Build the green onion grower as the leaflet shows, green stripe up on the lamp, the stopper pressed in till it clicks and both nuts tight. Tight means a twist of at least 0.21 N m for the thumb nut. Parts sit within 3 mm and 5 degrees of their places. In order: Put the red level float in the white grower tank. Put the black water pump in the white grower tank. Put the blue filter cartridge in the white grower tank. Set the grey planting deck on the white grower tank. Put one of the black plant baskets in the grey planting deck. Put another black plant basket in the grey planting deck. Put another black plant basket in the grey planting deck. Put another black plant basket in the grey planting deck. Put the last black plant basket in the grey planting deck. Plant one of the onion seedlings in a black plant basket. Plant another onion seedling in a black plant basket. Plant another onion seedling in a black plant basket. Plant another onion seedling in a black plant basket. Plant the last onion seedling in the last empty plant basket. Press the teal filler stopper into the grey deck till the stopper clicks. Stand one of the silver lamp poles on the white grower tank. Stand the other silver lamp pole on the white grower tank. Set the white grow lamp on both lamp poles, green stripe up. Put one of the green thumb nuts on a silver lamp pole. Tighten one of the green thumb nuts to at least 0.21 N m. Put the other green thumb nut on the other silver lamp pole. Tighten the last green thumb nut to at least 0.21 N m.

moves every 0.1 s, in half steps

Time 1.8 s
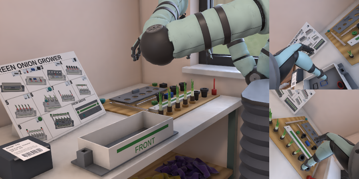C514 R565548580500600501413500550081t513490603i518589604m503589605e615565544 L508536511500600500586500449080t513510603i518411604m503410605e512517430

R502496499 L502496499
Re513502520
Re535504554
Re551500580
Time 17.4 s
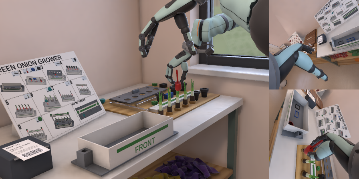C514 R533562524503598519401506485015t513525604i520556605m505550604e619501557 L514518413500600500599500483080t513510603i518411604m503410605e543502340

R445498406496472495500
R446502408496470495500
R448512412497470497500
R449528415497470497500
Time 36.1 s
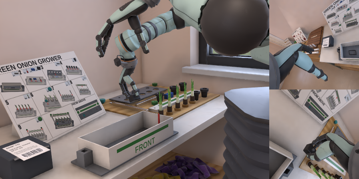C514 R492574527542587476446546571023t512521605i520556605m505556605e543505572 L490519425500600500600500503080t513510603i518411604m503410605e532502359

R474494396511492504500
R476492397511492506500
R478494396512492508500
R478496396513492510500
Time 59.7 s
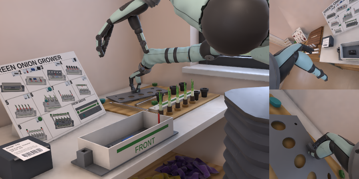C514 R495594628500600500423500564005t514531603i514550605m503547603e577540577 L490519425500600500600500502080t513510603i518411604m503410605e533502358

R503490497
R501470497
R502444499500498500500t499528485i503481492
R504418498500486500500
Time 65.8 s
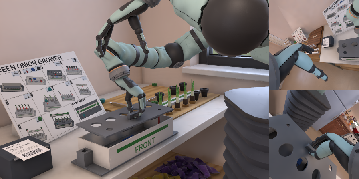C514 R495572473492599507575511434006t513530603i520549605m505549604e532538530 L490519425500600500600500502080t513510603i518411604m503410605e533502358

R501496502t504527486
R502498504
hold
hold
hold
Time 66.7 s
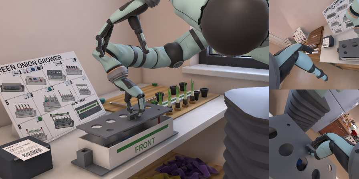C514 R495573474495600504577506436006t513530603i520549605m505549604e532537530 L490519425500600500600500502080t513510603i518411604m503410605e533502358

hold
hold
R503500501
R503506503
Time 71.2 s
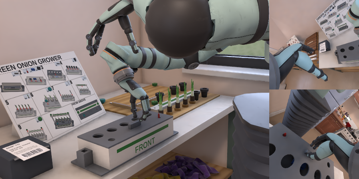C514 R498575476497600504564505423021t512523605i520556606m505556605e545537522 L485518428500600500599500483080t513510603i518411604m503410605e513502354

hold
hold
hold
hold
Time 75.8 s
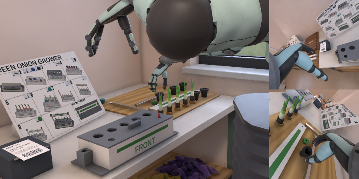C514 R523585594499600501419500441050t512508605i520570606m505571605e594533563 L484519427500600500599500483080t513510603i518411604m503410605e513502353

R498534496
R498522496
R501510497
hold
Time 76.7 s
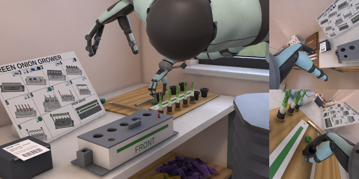C514 R523590594499600501419500441043t512511605i520567606m505567605e592535561 L484518427500600500599500483080t513510603i518411604m503410605e513502353

Rt500504500i500495500m500495500
Ri500494500m500495500
Rt500504500i500494500m500495500
Rt500499500i500499500m500495500
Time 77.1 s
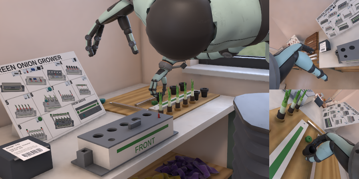C514 R523590594499600501419500441036t512513605i520562606m505561605e592535561 L484519427500600500599500483080t513510603i518411604m503410605e513502353

R501492497m500495500
R501472497t501506499i499496499m500499499
R500448496500502500500t501512498i499494499m500498499
R495424483501506502500m500499499
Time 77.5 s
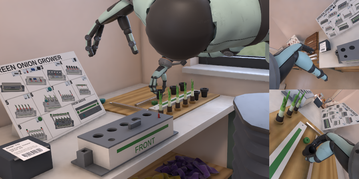C514 R522585594500600501419500442035t513513605i520561606m505560605e594533563 L484519427500600500599500483080t513510603i518411604m503410605e513502353

R486412464501508502500m500497499
R478426440498510501500t500511499i499493499m500495499
R468448418498510501500t501512498i499492498m500494498e513502501
R463468407498510501500t501514498
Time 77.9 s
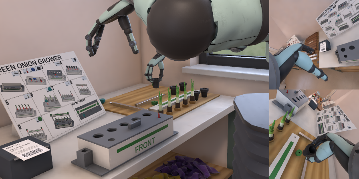C514 R517570582499600502415500448034t512514605i520561606m505560605e601531565 L485518427500600500599500483080t513510603i518411604m503410605e513502353

R463480401498510501500i499492498m500494498
R464488398498510501500t501515497
R464492398498510501500
R464494398498510501500
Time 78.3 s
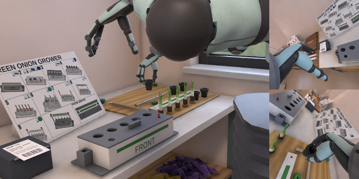C514 R509568560500600502411501455033t512514605i520561605m505560605e600533564 L484519427500600500599500483080t513510603i518411604m503410605e513502354

R464494398498510501500e469522483
R464496398498510501500e460526478
R462496399499510503500e453524477
R462498399499510503500e448524473
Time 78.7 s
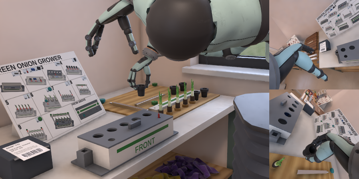C514 R500567538500600501407500462033t512514604i520561605m505560605e591537560 L484519427500600500599500483080t513510603i518411604m503410605e513502354

R464498398498510501500e443524466
R464494398500510500500e439522461
R464492398501510502500e435520457
R462492399499510503500e434520450
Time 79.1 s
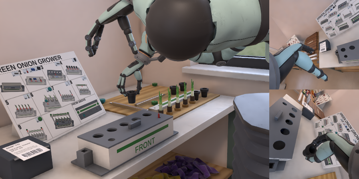C514 R491567516500600501405500470033t512514604i520561605m505560605e578542551 L484519427500600500599500483080t513510603i518411604m503410605e513502354

R462494399498508501500e434518444
R462496399500508500500e434514435
R461498397501510502500
R462498399501510502500
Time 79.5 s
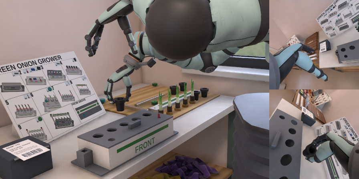C514 R481567493500600501403500477033t512515604i520561605m505560605e563545537 L484518427500600500599500483080t513510603i518411604m503410605e513502354

R463500402500510500500
R463500402498510501500
R464502404499510503500
R467506412501510502500
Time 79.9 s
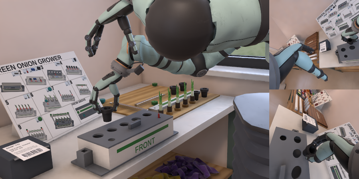C514 R472568471500600501401500485033t512515604i520561605m505560605e551545520 L484519427500600500599500483080t513510603i518411604m503410605e513502354

R473510424501508502500
R483514453499506503500
R493516479
R500512496
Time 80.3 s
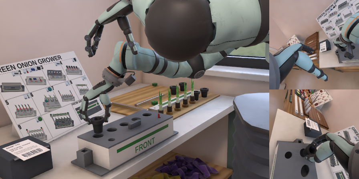C514 R468571459499600501401499489033t512515604i520561605m505560605e546544510 L484519426500600500599500483080t513510603i518411604m503410605e513502353

hold
hold
hold
hold
hold
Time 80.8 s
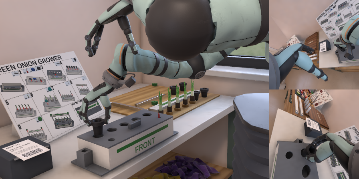C514 R468572459499600501401499489033t512515604i520561605m505560605e547544510 L484519427500600500599500483080t513510603i518411604m503410605e513502353

hold
R503498503
hold
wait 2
R500500500
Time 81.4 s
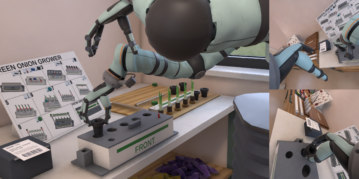C514 R468572460499600501401499489033t512515604i520561605m505560605e547544510 L484519427500600500599500483080t513510603i518411604m503410605e513502353

R497504499499502498500
R500514500
R503522501
R503526501
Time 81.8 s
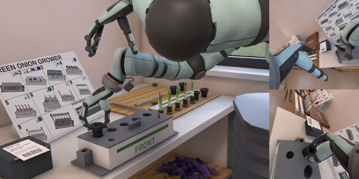C514 R467576459500600501400500490033t512515604i520561605m505560605e547545509 L484519427500600500599500483080t513510603i518411604m503410605e513502353

R503526501
R502520499
R502512499t500510498i500494499m500495498
R503506501t500504500i500498500m500498500
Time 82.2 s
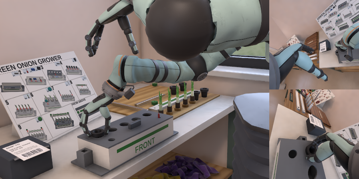C514 R467580459500600501400500490033t512514604i520560605m505560605e548546509 L485518427500600500599500483080t513510603i518411604m503410605e513502353

Rt500499500i500501500m500501500
Ri500502500m500501500
Rt500498500i500503500m500502500
Rt501497500i500503500m500503500
Rt501494500i500508500m500508500
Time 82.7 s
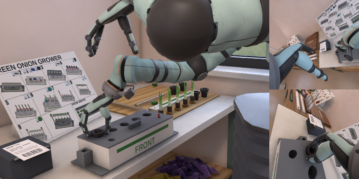C514 R467580459500600501400500490036t512513604i520562605m505562605e548546509 L484519427500600500599500483080t513510603i518411604m503410605e513502354

Rt501492500i499511500m500511500
Rt501491500i499512500m500511500
Rt501492500i499510500m500509500
Rt501494500
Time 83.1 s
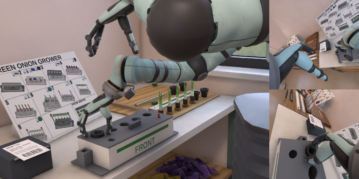C514 R467580459500600501400500490053t513507604i519572605m505572604e548546509 L485519427500600500599500483080t513510603i518411604m503410605e513502354

R501504502500500500500m500504501
R502502504
R503486503t500501500i501500500m500501501
R503466503t500509501i501495501m500497501
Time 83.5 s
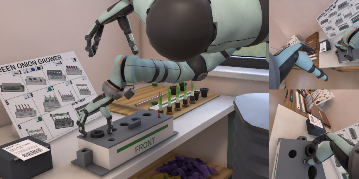C514 R467580459500600500401500490059t513504604i519575605m505575605e548546509 L484519427500600500599500483080t513510603i518411604m503410605e513502354

R503446503t500515500i500492501m500493500
R505440502t500516499i500491500m500492499
R504452500t500498500i500499500m500499500
R503470501t500492500
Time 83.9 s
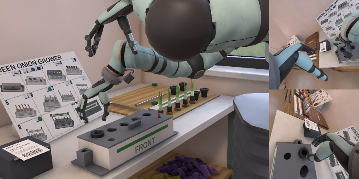C514 R467569460500600500400500490037t513518604i520567605m505568605e546543509 L484519427500600500599500483080t513510603i518411604m503410605e513502353

hold
hold
R502496499
hold
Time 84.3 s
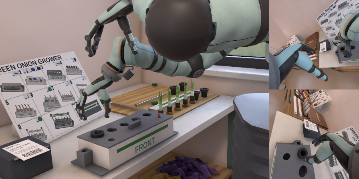C514 R467567459500600501400500490049t513509604i520570605m505571605e545543509 L484519427500600500599500483080t513510603i518411604m503410605e513502353

Re495492509
Re485474526
Re476456539
Re473444543
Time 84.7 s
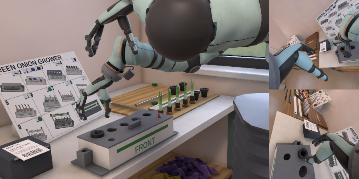C514 R467567459499600501400499490049t513508604i520570605m505571605e543538514 L484519427500600500599500483080t513510603i518411604m503410605e513502353

Re473438538
Re476436530
Re484454518
R503496501
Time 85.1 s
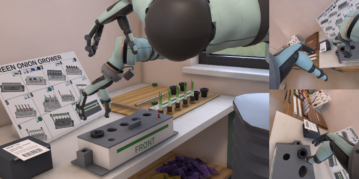C514 R467567460499600501400499490049t513508604i520570605m505571605e538526521 L484518427500600500599500483080t513510603i518411604m503410605e513502353

hold
hold
R514488518
R527478536500502500500
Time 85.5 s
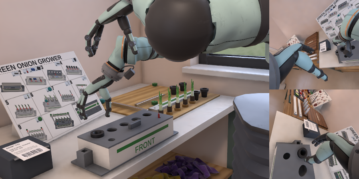C514 R468567461500600501400500490049t513508604i520570605m505571605e538525523 L484519426500600500599500483080t513510603i518411604m503410605e513502354

R544478559500504500500
R556484578500504500500
R563490588500504500500
R565494592499504498500
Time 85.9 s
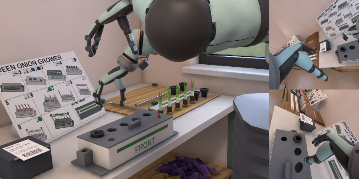C514 R479563476499600500400499493050t513508604i520570605m505571605e548525539 L484519427500600500599500483080t513510603i518411604m503410605e513502353

R566496591501506497500
R567496588e572478578
R566496589500504500500
R566498589499506498500
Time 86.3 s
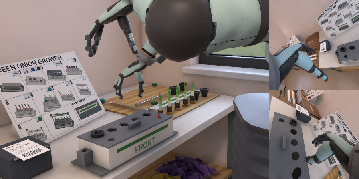C514 R494563496499600500400499497050t513508604i520570605m505571605e564521556 L484518427500600500599500483080t513510603i518411604m503410605e513502353

R566500589501506497500
R566500591502504499500
R566498591502504499500
R564496590499504498500
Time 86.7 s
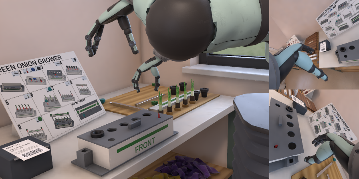C514 R508563516499600501400499500050t513508604i520570605m505571605e585512569 L484519427500600500599500483080t513510603i518411604m503410605e513502354

R564496590499504498500
R566498589502506499500
R566498589502506499500
R567496586500504500500
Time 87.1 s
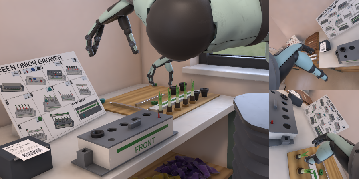C514 R522564537499600500400499504050t513508604i520570605m505571605e605493573 L485518427500600500599500483080t513510603i518411604m503410605e513502354

R564498585500504500500
R561500584499504498500
R561500584499506498500
R563498584
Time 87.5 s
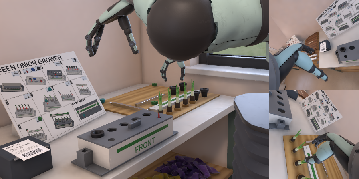C514 R536564556499600500400499508050t513508604i520570605m505571605e613471568 L484518427500600500599500483080t513510603i518411604m503410605e513502354

R563498584502504499500
R566500585502506499500
R569504586500506500500
R569510586500506500500
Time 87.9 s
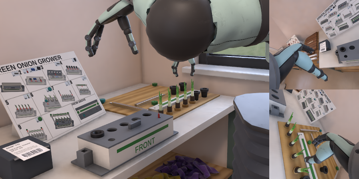C514 R550564576499600500401499511050t513508604i520570605m505571605e619465564 L484519427500600500599500483080t513510603i518411604m503410605e513502354

R567526582
R562542575501504497500
R544558555501506497500
R528566534502506499500
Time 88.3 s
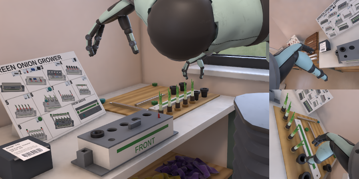C514 R562574592499600500401500514050t513508604i520570605m505571605e620471566 L485518427500600500599500483080t513510603i518411604m503410605e513502354

R513554514
R504532500
R503514497
hold
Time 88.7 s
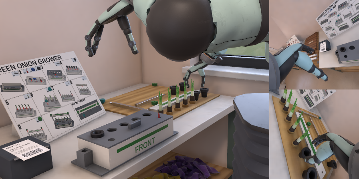C514 R563582594500600500401499516050t513508604i520570605m505571605e616476569 L484519427500600500599500483080t513510603i518411604m503410605e513502353

hold
hold
hold
hold
R500496496
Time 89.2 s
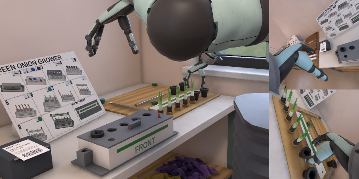C514 R564583594500600501401500516050t513508604i520570605m505571605e616477569 L484519427500600500599500483080t513510603i518411604m503410605e513502354

R499496494
hold
hold
hold
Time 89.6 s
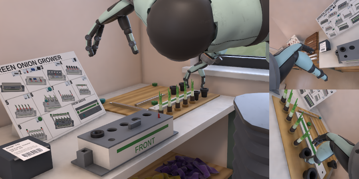C514 R563582594500600501401500516050t513508604i520570605m505571605e616476569 L484519427500600500599500483080t513510603i518411604m503410605e513502354

R504516498
R507532501
R507530501
R504522500
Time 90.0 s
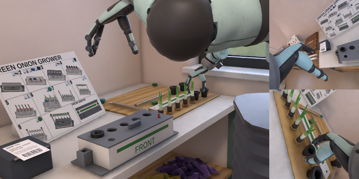C514 R564589594500600500401500516050t513508604i520570605m505571605e612480570 L484519427500600500599500483080t513510603i518411604m503410605e513502354

R502510499
hold
R503496497
Rt500504500i500498500m500497500
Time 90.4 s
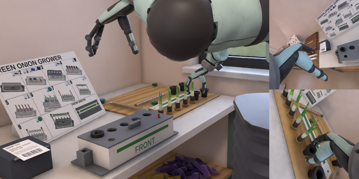C514 R564590594500600500401500516049t513508604i520570605m505571605e611481571 L484518427500600500599500483080t513510603i518411604m503410605e513502353

Rt500506500i500495500m500495500
Rm500495500
Rt500505500i500495500m500495500
Rt500504500i500495500m500495500
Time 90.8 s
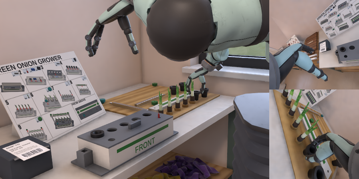C514 R564590594500600500401500516038t513514604i520565606m505565605e611481571 L484519427500600500599500483080t513510603i518411604m503410605e513502354

Rt500504500i500495500m500495500
Rt499500500i500495500m500495500
Rt500501500i500499500m500499500
Rt500507499i500497499m500498499
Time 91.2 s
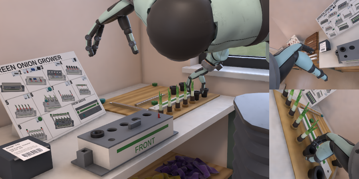C514 R564590594500600501401500516035t513514605i520562606m505562606e611481571 L484519427500600500599500483080t513510603i518411604m503410605e513502354

Rt501514498i499496499m500496499
R501492497t501515497i499494499m500495498
R501474497500498500500t501515497i499493499m500493498
R499450498500494500500i499492499m500492498
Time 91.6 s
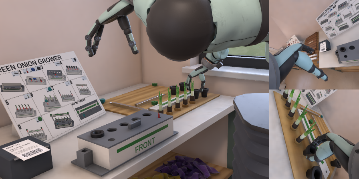C514 R564586594500600500401500514032t513517604i520562605m505562605e612480570 L484519427500600500599500483080t513510603i518411604m503410605e513502354

R499424498500488500500
R501406497500484500500
R501396497500480500500
R499396494498476501500
